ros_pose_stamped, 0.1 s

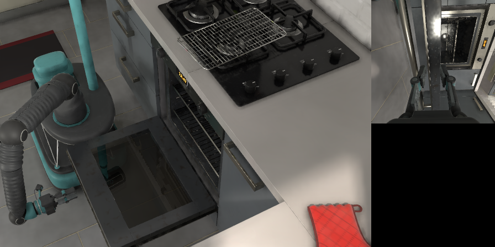R 471 -139 314, 0 100 0, 0 0 100, 31. Camera 1669 -195 2032, -58 29 -76, 46 89 -1
pose: {position: {x: 0.4709, y: -0.1389, z: 0.3139}, orientation: {x: 0.000, y: 0.707, z: 0.708, w: 0.001}}
gripper: {position: 0.0312}

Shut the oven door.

pose: {position: {x: 0.4704, y: -0.1336, z: 0.2718}, orientation: {x: 0.000, y: 0.707, z: 0.708, w: 0.001}}
